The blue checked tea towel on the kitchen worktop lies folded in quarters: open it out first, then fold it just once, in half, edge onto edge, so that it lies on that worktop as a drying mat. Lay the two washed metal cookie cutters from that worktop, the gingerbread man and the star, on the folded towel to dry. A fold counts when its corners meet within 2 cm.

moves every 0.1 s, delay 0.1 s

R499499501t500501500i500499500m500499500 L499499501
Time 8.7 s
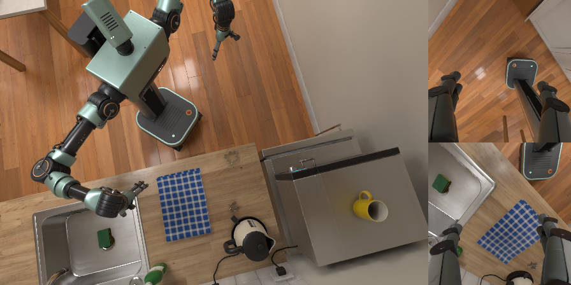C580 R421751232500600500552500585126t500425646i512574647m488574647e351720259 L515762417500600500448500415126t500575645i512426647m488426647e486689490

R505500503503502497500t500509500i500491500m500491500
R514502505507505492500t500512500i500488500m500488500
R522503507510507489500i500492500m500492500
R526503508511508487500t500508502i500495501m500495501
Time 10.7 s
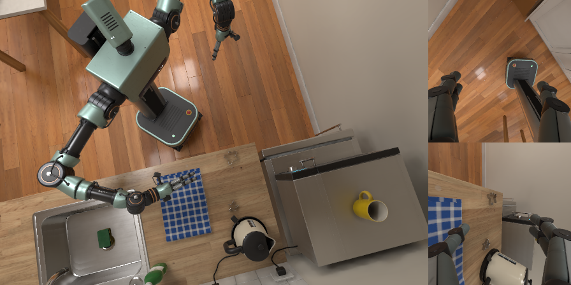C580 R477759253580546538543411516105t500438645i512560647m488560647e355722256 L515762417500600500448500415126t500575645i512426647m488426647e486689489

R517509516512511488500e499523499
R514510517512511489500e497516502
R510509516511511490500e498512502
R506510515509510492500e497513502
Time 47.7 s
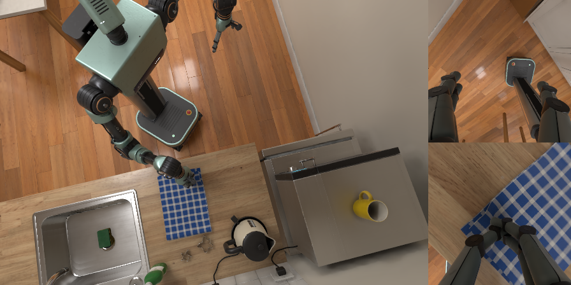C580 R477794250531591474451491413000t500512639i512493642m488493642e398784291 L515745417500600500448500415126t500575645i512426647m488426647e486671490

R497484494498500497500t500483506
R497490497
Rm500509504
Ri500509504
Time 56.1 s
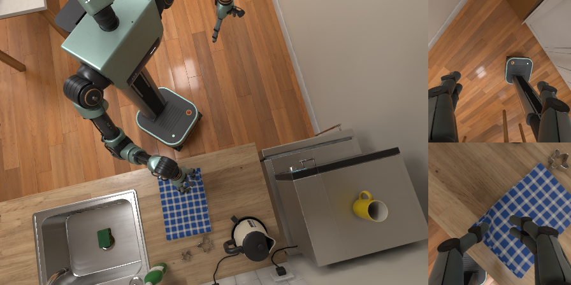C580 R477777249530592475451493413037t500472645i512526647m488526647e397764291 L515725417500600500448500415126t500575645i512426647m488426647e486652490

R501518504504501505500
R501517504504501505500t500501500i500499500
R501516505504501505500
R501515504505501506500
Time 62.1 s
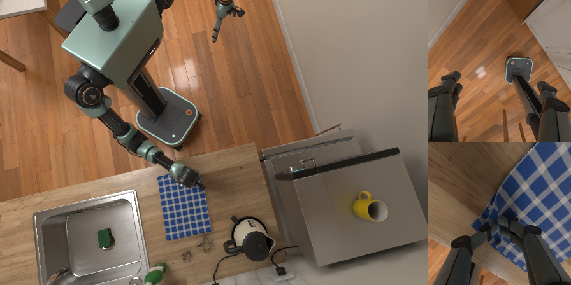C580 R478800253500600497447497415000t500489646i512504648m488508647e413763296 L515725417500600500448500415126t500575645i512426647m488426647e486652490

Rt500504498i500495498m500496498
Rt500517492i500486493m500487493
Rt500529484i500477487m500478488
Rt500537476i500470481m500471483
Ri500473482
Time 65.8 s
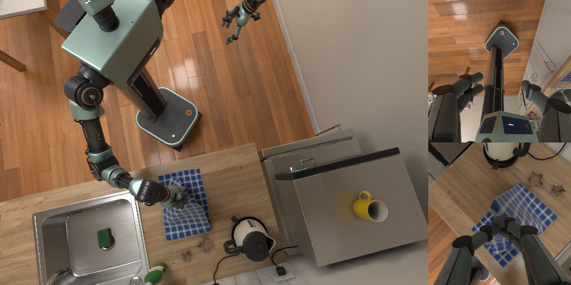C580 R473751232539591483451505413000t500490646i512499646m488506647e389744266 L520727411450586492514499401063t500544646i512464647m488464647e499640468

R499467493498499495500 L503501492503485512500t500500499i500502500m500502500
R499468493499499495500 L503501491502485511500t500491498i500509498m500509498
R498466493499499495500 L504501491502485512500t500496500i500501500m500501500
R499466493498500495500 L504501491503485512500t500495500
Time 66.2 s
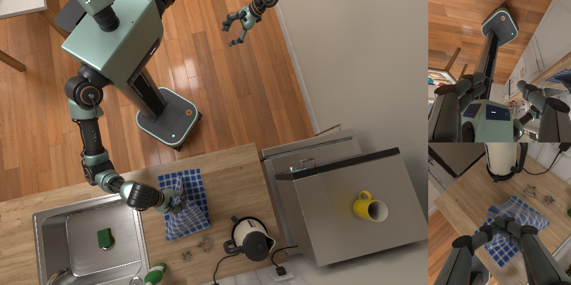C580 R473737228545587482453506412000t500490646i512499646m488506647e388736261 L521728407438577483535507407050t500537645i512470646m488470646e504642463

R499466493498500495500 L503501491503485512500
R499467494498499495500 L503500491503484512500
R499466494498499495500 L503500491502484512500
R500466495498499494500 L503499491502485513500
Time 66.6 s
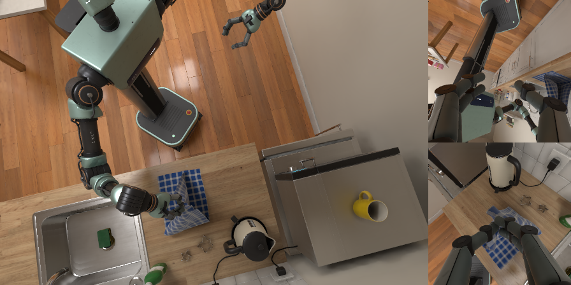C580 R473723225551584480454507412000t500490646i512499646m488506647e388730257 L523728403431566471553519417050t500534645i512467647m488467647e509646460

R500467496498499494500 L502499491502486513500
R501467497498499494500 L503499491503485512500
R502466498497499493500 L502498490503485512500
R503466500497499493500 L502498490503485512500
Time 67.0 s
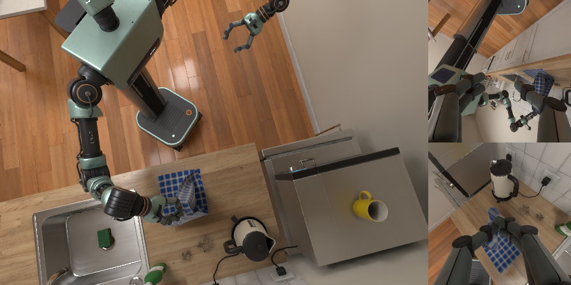C580 R474708223559577478456508411000t500495644i512496645m488502646e391723254 L525727397427553456565535433050t500534645i512467647m488467647e513651459

R503466501498499493500t500529479i500478485m500476485 L502497490502485512500
R504467502498499493500t500517487i500485490m500487492 L502497490502485512500
R505468503498499492500t500516488i500486491 L502496490502485513500
R506468504498498492500t500517488m500486492 L501495489503485513500
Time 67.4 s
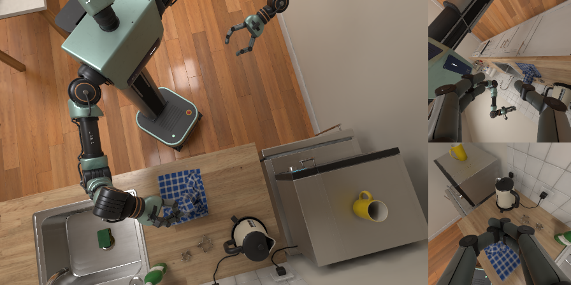C580 R476695223566571477458510410000t500508638i512490641m488493641e395720253 L526726393429543444570547447050t500534645i512467647m488467647e514653461

R506467506498498492500t500487508i500514506m500511506 L501495488503485513500
R506468507498498492500 L501495488503485512500
R507469508498498492500 L501494488502486512500
R509469509498498493500m500508503 L500493488502486513500
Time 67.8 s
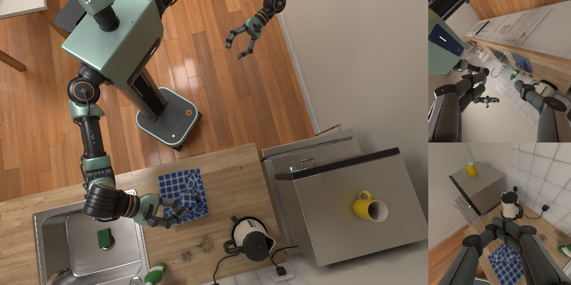C580 R479682225575563477462512408000t500506640i512495644m488497644e400716252 L527724387435533431570562464050t500534645i512467647m488467647e514656464

R509469509498499493500t500488505i500510503 L500493486503485513500
R510469509498499492500m500508503 L500493486503485513500
R510469510498498492500t500487505 L499492485502485513500
R509470511498498493500i500510504 L499492485502486513500
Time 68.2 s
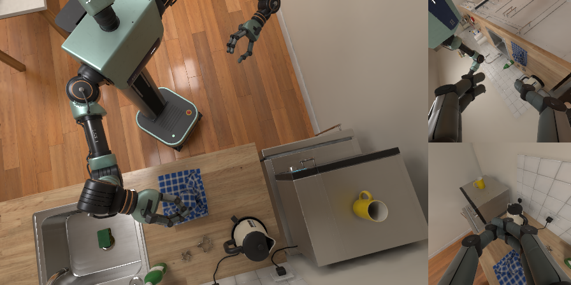C580 R484669229581554477465513407000t500506639i512495643m488497644e408712252 L528722381446524420562576481050t500534645i512467647m488467647e512658469

R510470512498498493500t500487506m500509504 L498492485502486513500
R511472512498498493500t500487506i500511505 L498493485502486513500
R512472512499498494500t500486506 L497493485502485513500
R512472512499498494500m500510504 L497494486502486513500
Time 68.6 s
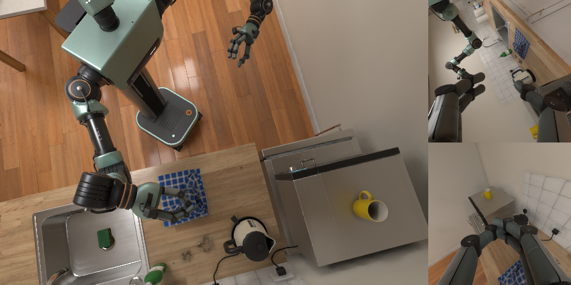C580 R489657233587545479470514406000t500506639i512495643m488497644e417707254 L528719373459518411549587495050t500534645i512467647m488467647e510661474

R512472514499499494500 L496495486502486514500
R512473514499499495500t500486505i500512504 L496497486501486514500
R514473515499499496500m500511504 L495498487501486514500
R514474515499499497500t500485505i500513505 L494500490501486513500
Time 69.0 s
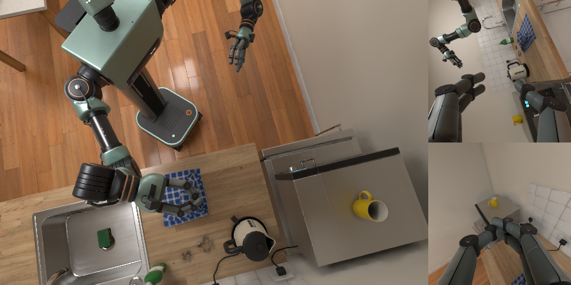C580 R495645239590539480473515405000t500505639i512494643m488497643e427701258 L528717367475513404530595505050t500534645i512467647m488467647e508664479

R515475516499499497500m500512505 L493502492501486513500
R515475516 L492505494501487513500
R515475517 L492507496501487514500
R515476517t500485506 L492510498500487514500
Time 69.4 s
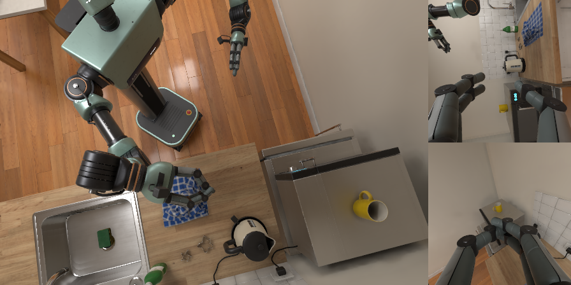C580 R502635245591536481474515405000t500504638i512494642m488495643e437693264 L526719363492511401509599511050t500534645i512467647m488467647e506671485

R516476517500500501500 L492513501500487515500
R516475517500501502500t500486505 L492515503500487515500e487549520
R516475518500502502500t500486505m500513506 L493516504500488516500e482557518
R514477518500502502500i500513506 L493518504500490516500e478559514
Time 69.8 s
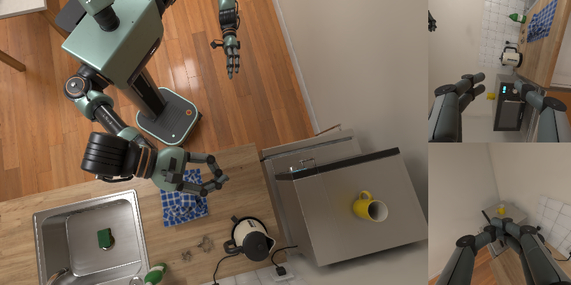C580 R509625252591538481473515405000t500504638i512493642m488495642e446682272 L524725363508511401485598510050t500534645i512467647m488467647e502688492

R510483512500501502500m500513506 L494514503500494512500e482546509
R505489507500501502500t500487505m500513506 L496507502500497507500e490522503
R503493502t500487504 L497504501500498505500e495510501
R502494502500501501500 L497505501500498504500e495508501
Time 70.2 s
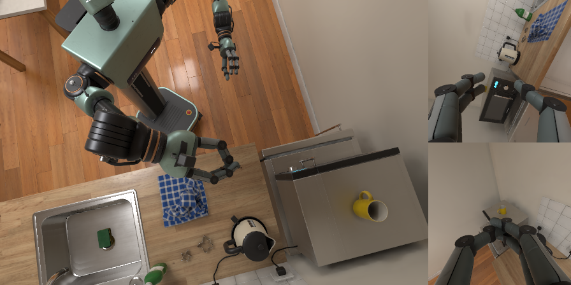C580 R514619257589541479471514405000t500503637i512492642m488494642e450673280 L522730364515512402469595507050t500534645i512467647m488467647e495707497

R502494503i500514506m500513506 L498505501500498504500e495510501
R502493505t500489504i500514506m500513506 L500505502500497505500e493515501
R503493506500501501500t500489504 L499504502500498505500e490521500
R505489508500502502500 L499506501499498507500
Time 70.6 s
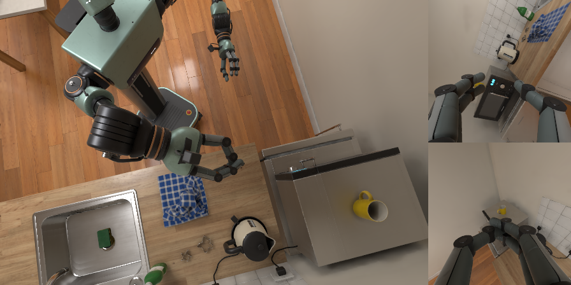C580 R516617258588542479470514405000t500502637i512492641m488493641e451670282 L523733364518513402462592505050t500534645i512467647m488467647e492713497

R510483512499502503500 L499512499498499513500
R514478515499503503500 L502514498498500517500
R516475518499504503500 L507512496498501519500
R517475518498504502500 L513511494498503520500
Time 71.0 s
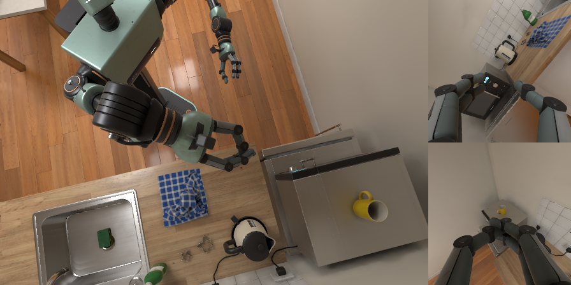C580 R521610264585546475466512407000t500502637i512491641m488493641e451661289 L524738363516514402445583503050t500534645i512467647m488467647e483731494

R516476517497504501500 L517508492498504519500
R514479515497504500500 L519504492498505518500
R511481512498504499500 L521502492498506519500
R507486509498503499500i500514507 L522500492498506519500
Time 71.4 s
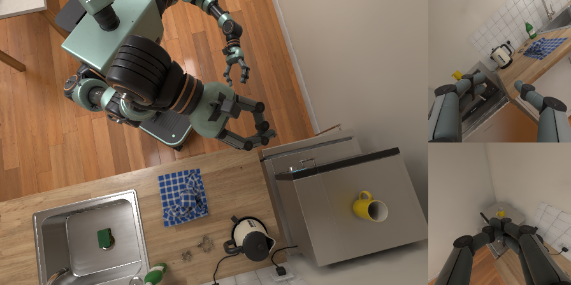C580 R528601271583547469461508408000t500502637i512491641m488493641e448646300 L531742360506513401424565504050t500534645i512467647m488467647e480749481

L523498491498506518500
L523497491499506518500
Rt500489504 L523496491499506518500
L522495491498506518500
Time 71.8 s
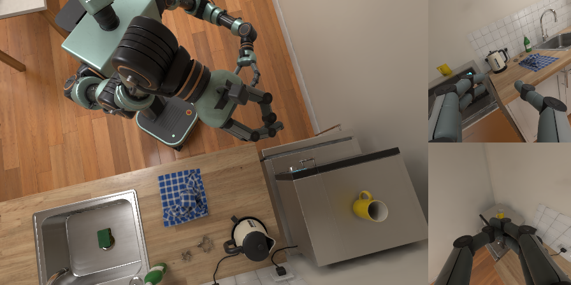C580 R530598272582546466459506409000t500502637i512491641m488493641e446641305 L541741357493510401410543510050t500534645i512467647m488467647e486757466

L520494492498506519500
L518494494499506519500
L516495495499505518500
L512496495498504514500
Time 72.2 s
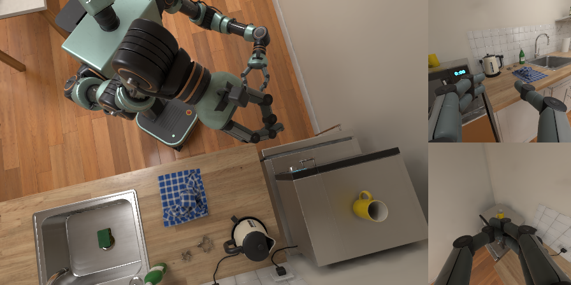C580 R530598272582546466459507409000t500502636i512491641m488493641e446641304 L550739354482504402403517518050t500534645i512467647m488467647e494758453

R498499500 L505497497499502508500
L500498499
hold
hold
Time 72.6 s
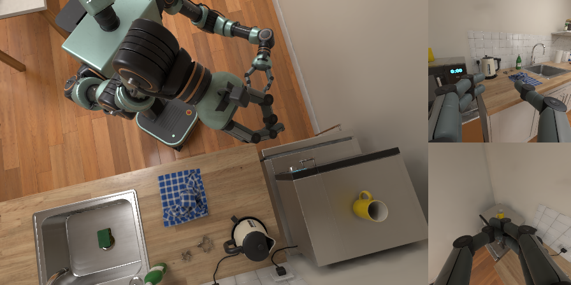C580 R530598272582546467459507409000t500502636i512491641m488492641e446641305 L552738352479501402402507521050t500534645i512467647m488467647e497758447

hold
hold
R497500500 L498499500
R496500500
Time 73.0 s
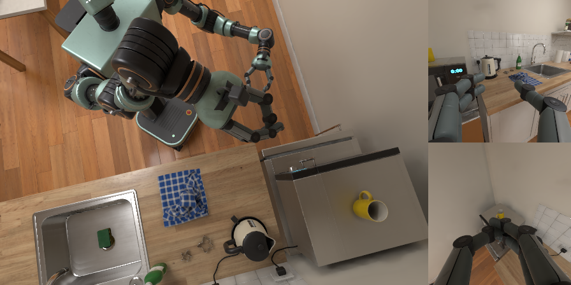C580 R530598272582546467459507409000t500502636i512491641m488492641e446641305 L552738353479501402402507521050t500534645i512467647m488467647e497758448

hold
hold
hold
R498515490t500488504i500517508m500516508
R498531480501500501500t500475506i500531509m500529509
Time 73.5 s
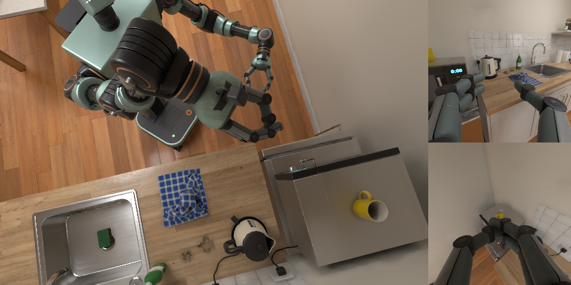C580 R530598272582546467459507409000t500502636i512491641m488492641e446642304 L552738353480501402402507521050t500534645i512467647m488467647e497758448

R499543472502499501500t500459506i500545509m500542509
R497544472t500453506i500551509m500549509
R493548473t500456507i500551510
R490548477500500499500t500475501i500529500m500531501
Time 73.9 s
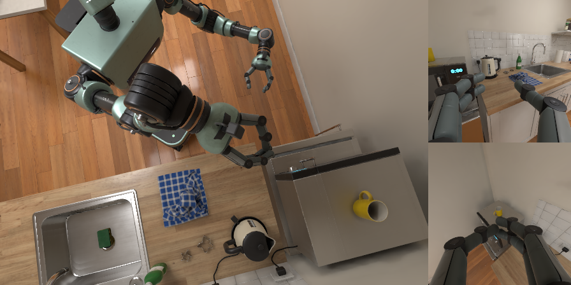C580 R530614263582547468460508409024t500476642i512517649m488516648e454660294 L552739352480501402402507521050t500534645i512467647m488467647e497758448

R489549480t500491500i500512498m500514498
R488552481500500499500t500497501i500505498m500506498
R487551482t500501501
R485554482500501500500t500502501i500500499m500500499
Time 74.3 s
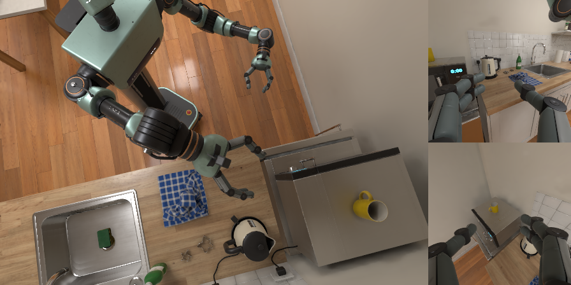C580 R526634254583545468460508409076t500452643i512545649m488545649e457684286 L552738353480501402402507521050t500534645i512467647m488467647e497758448

R483552484t500502501i500499499m500499499
R482552487500501501500
R480551490500501502500t500501501
R479551492500502503500t500501501
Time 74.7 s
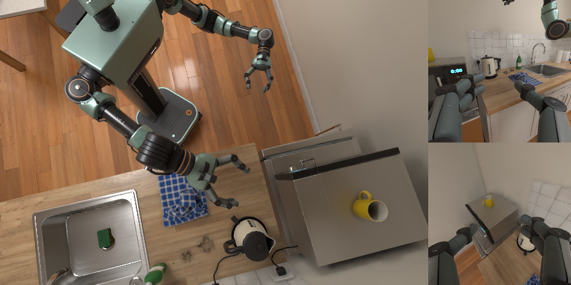C580 R520657247583545466459508409073t500454644i512544647m488544647e451707279 L552738352479501402402507521050t500534645i512467647m488467647e497758448

R478552493500502505500
R479552493501502505500
R479552494501502506500t500501500i500499499m500499499
R479551495501502506500
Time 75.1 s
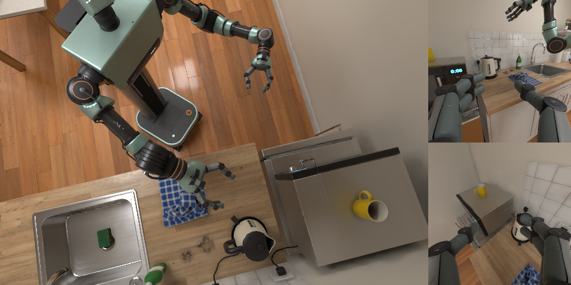C580 R512679244579549464456506410072t500455645i512544647m488544647e440725275 L552738353479501402402507521050t500534645i512467647m488467647e497758448

R480551496501502507500
R480550496502503508500
R480550497502503508500
R481548497502503508500
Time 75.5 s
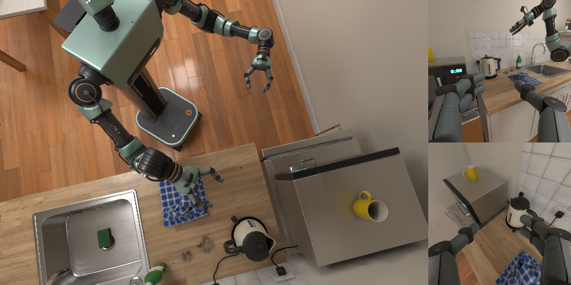C580 R503701241573557462453502412070t500455645i512543646m488543646e427739274 L552738352479501402402507521050t500534645i512467647m488467647e497758448

R481548497502503509500
R481546498502503509500
R482545498502502508500
R482544498503502508500
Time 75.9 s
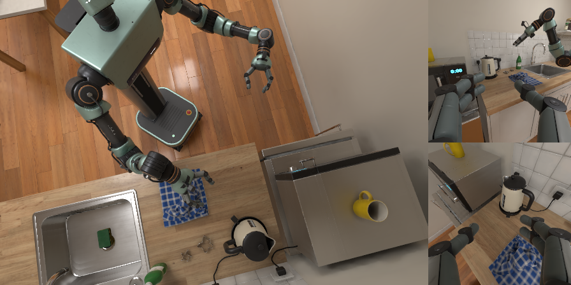C580 R496722240564566461449499414070t500455645i512543646m488543646e414748275 L552738352479501402402507521050t500534645i512467647m488467647e497758448

R482541499503503509500
R483540499503503509500
R484538499502502508500
R484537499502502508500
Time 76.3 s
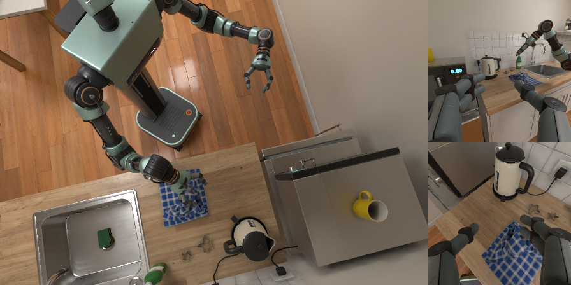C580 R488740239554575462446496416070t500455645i512543646m488543646e404754278 L552738352479501402402507521050t500534645i512467647m488467647e497758448

R484533500502502507500
R485531500503502507500
R487527499502502506500
R489523500502502505500
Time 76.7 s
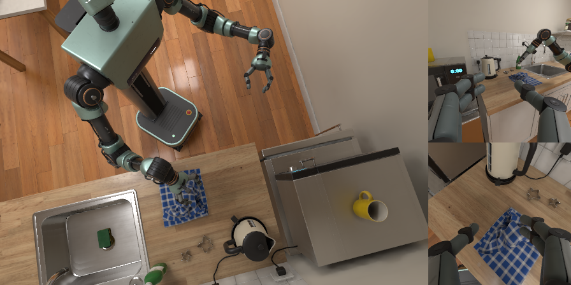C580 R481757239543582463444492417070t500455645i512543646m488543646e396758281 L552738352479501402402507521050t500534645i512467647m488467647e497758448

R493513501501501503500
R496504501
hold
R499499500
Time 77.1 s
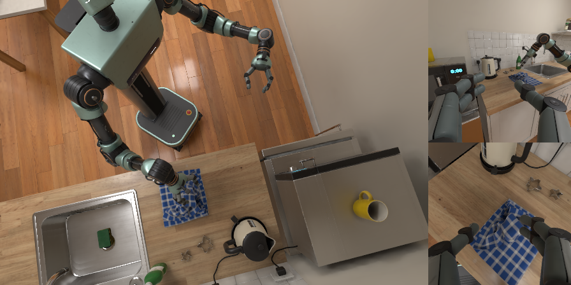C580 R479762239540584463443491418070t500455645i512543646m488543646e395759282 L552738352480501402402507521050t500534645i512467647m488467647e497758448

R499500499500499501500t500496500i500504500m500504500
R498505496501496504500t500494500i500506500m500506500
R497511492503492507500i500506500
R497515490504488509500
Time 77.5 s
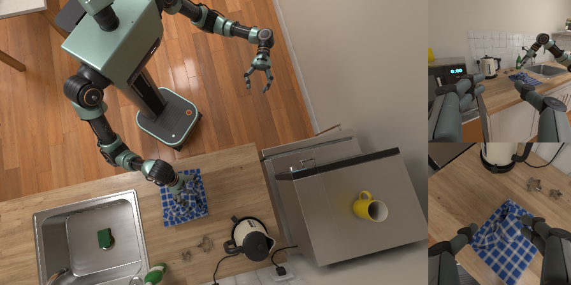C580 R479764238538586466447490416078t500451645i512547646m488547646e395758280 L552738352480501402402507521050t500534645i512467647m488467647e497758448

R496516489504487509500
R496517489504487509500
R496518489504487509500
R496519489504487509500
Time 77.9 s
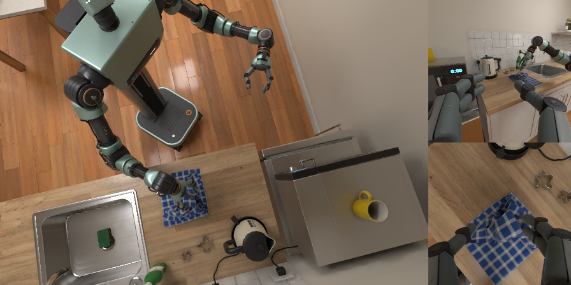C580 R478770234532592476462489408082t500450645i512549646m488548646e396755278 L552738352480501402402507521050t500534645i512467647m488467647e497758448

R496521490504486508500
R496522492504486508500
R497523493505487508500
R498524494505488507500
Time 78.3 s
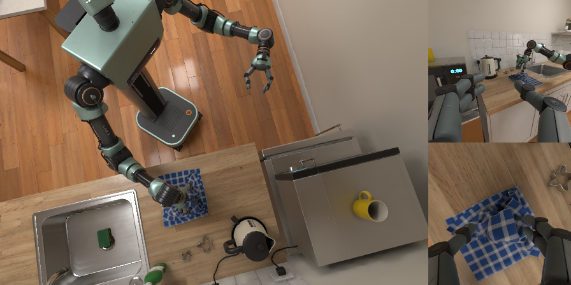C580 R476779229524596488483492402082t500450645i512549646m488548646e400754276 L552738352480501402402507520050t500534645i512467647m488467647e497758448

R500524496504488506500
R500521498504488505500
R500515500503490504500
R499509501502494503500
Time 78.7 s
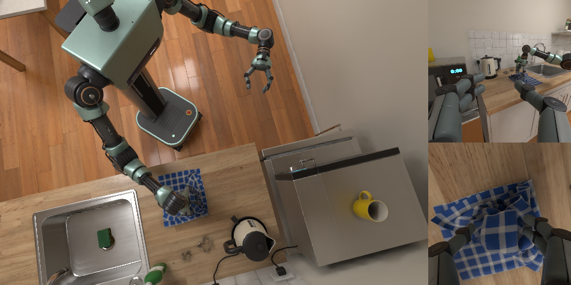C580 R476789227516599498501498400082t500450645i512549646m488548646e406752276 L552738352480501402402507520050t500534645i512467647m488467647e497758448

hold
hold
hold
hold
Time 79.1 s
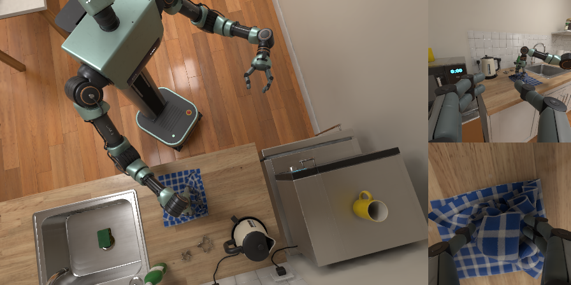C580 R476792228513599501507500400082t500450645i512549646m488548646e408752277 L552738352480501402402507521050t500534645i512467647m488467647e497758448

hold
R500498500
hold
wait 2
R499491501499502498500t500511500i500491500m500491500
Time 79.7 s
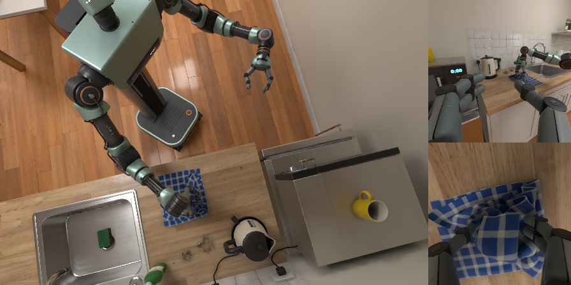C580 R476792227513599501506500400082t500450645i512549646m488548646e409752277 L552738352480501402402507521050t500534645i512467647m488467647e497758448

R499482502498504496500t500514500i500488500m500488500
R499475505498505494500i500488500m500488500
R499474508498504494500t500511500i500488500m500488500
R500477514498504495500t500511500i500488500m500488500
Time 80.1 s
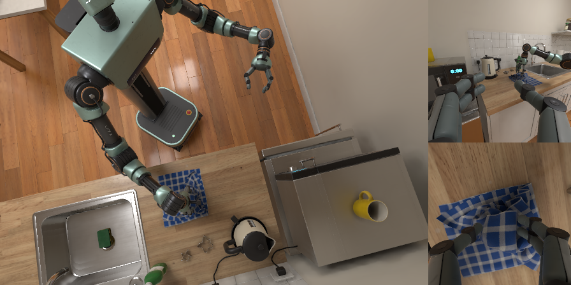C580 R477784229519598497501497400057t500463645i512537646m488537646e405752276 L552738352479501402402507521050t500534645i512467647m488467647e497758448

R501484520499505496500t500511500i500488500m500488500
R501491527500505496500t500503500i500498500m500498500
R501496530500504496500t500514496i500489497m500489497
R501501533501504497500t500502500i500498500m500498500
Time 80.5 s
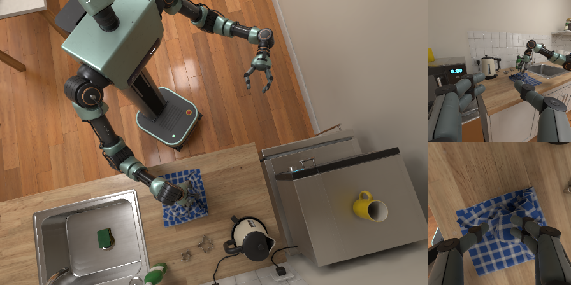C580 R477779237525597494494496400037t500473645i512527646m488527646e401754277 L552738352479501402402507521050t500534645i512467647m488467647e497758448

R501505534502505497500t500513497i500489498m500490498
R501509534502505498500t500498502i500500501m500500501
R500512532502505499500t500507498i500495499m500495499
R500515528502505501500t500495502i500503501m500503501
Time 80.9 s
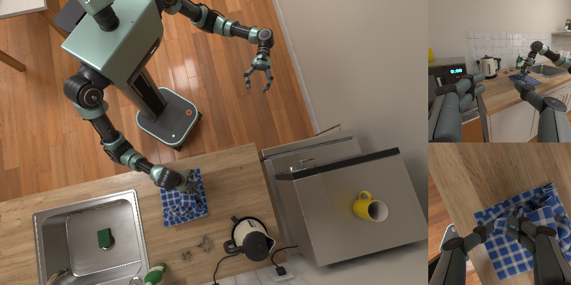C580 R478782251528596494487498401022t500481644i512520645m488520645e398761285 L552738352479501402402507521050t500534645i512467647m488467647e497758448

R501516524502506502500i500502501m500502501
R501517519502506503500
R501518514502505503500
R500519508502505505500
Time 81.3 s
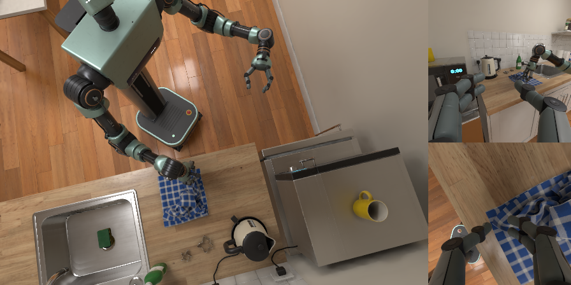C580 R478789260525597495479500402027t500478645i512521646m488521646e400766296 L552738352480501402402507521050t500534645i512467647m488467647e497758448

R499518502501506506500
R500516500501506507500
R500514500501505508500
R500511500501505508500
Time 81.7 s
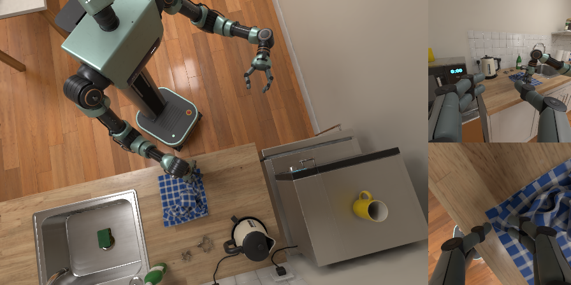C580 R479797262515599495471500404027t500478645i512522646m488521646e404768301 L552738352480501402402507521050t500534645i512467647m488467647e497758448

R500508500501504507500
R499504500501503505500
hold
R499499500500500500500
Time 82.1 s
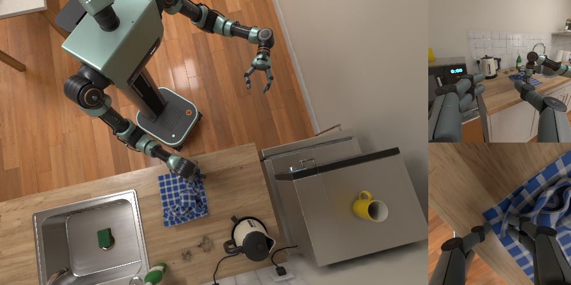C580 R479800262506600496466499406027t500478645i512522646m488521646e410767303 L552738353480501402402507521050t500534645i512467647m488467647e497758448

R499499500
hold
hold
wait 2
R498499499t500501500i500499500m500499500
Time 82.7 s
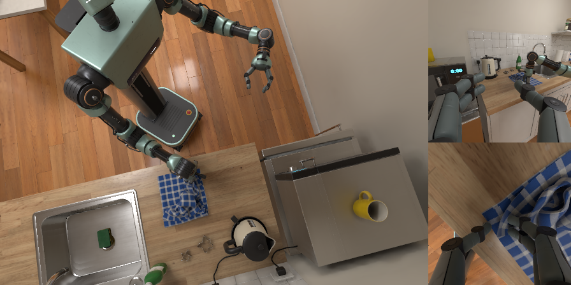C580 R479800262506600496466499406027t500478645i512522646m488521646e410767303 L552738353480501402402507521050t500534645i512467647m488467647e497758448

R498499497t500505500i500496500m500496500
R498499497
R498499497t500505500i500496500m500496500
R498500497t500505500i500496500m500496500
